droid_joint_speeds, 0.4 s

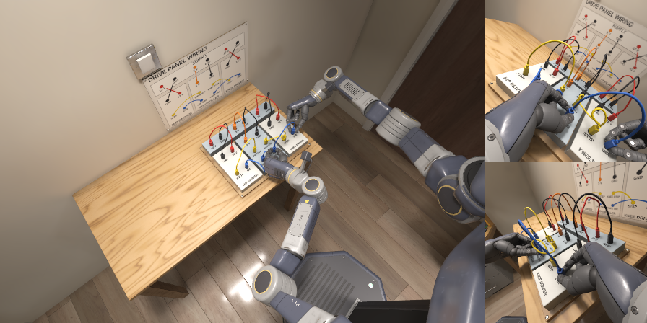R joints 38 66 -57 15 112 -92 -46, 570 -295 57, -37 69 -62, 87 50 4, 0, tips 19 38 123, 16 58 125, 7 45 63, -10 43 56, -22 42 51. L joints -10 43 -71 71 -23 -65 153, 564 -171 67, 55 -69 -48, -77 -64 4, 0, tips 16 -38 124, 17 -58 127, 7 -45 63, -10 -43 56, -21 -41 51. Torso joints 551. Base. Camera 300 260 957, 32 -32 -89, -75 -66 -3

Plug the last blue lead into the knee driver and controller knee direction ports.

[-0.02, 0.01, 0.00, -0.04, 0.00, -0.01, -0.02, 1.00, 0.000, 0.000, 0.000, 0.000, 0.000, 0.000, 0.000, 0.000, 0.000, 0.000, 0.000, 0.000, 0.000, 0.000, 0.000, -0.03, -0.04, 0.00, -0.09, -0.06, 0.05, 0.08, 1.00, 0.000, 0.000, 0.000, 0.000, 0.000, 0.000, 0.000, 0.000, 0.000, 0.000, 0.000, 0.000, 0.000, 0.000, 0.000, 0.000, 0.000, 0.000, 0.000]
